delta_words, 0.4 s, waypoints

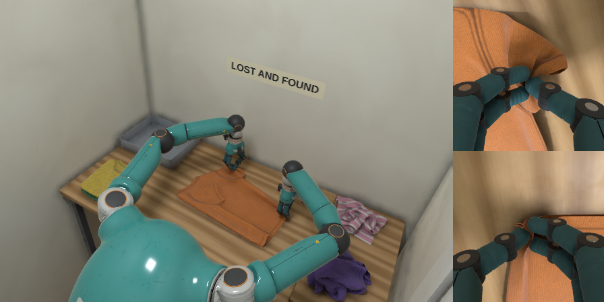R 278 1059 941, 5 100 7, -58 8 -81, 0, tips 0 -8 143, 12 7 145, -12 7 145. L 74 1027 1169, 3 100 4, 87 -4 49, 0, tips 0 6 143, 12 -7 145, -12 -6 144. Base. Camera 1885, 2 63 78, 100 -4 0

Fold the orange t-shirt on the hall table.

R left 5 up 7 near 7 tipaway 4 tipright 2t500508497i500494498m500493498 L left 18 up 25 near 25 tipaway 2 ccw 9 tipright 2t500493497i500507497m500506498
